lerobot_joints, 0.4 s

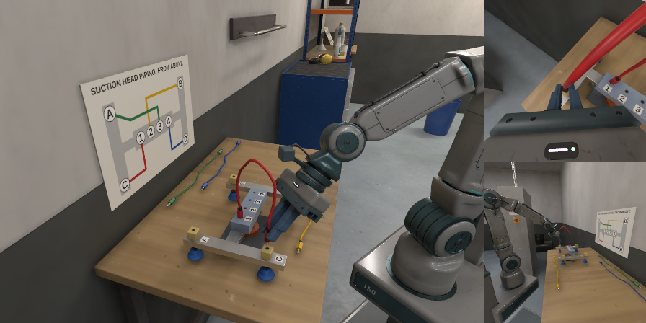R joints 26 -11 -2 131 23 23 -33, 451 -170 126, 63 -15 -77, -23 -97 0, 13. Torso joints 387. Base. Camera 776 163 525, -54 -71 -46, -80 60 0
{"j1.pos": 25.7, "j2.pos": -11.2, "j3.pos": -2.5, "j4.pos": 130.8, "j5.pos": 23.4, "j6.pos": 23.0, "j7.pos": -33.3, "grip.pos": 12, "t1.pos": 386.6, "forward.pos": 0.0, "left.pos": 0.0, "turn_left.pos": 0.0}

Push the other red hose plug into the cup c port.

{"j1.pos": 25.8, "j2.pos": -11.1, "j3.pos": -2.3, "j4.pos": 130.8, "j5.pos": 23.2, "j6.pos": 23.3, "j7.pos": -33.0, "grip.pos": 0, "t1.pos": 386.6, "forward.pos": 0.2, "left.pos": 0.0, "turn_left.pos": 0.0}
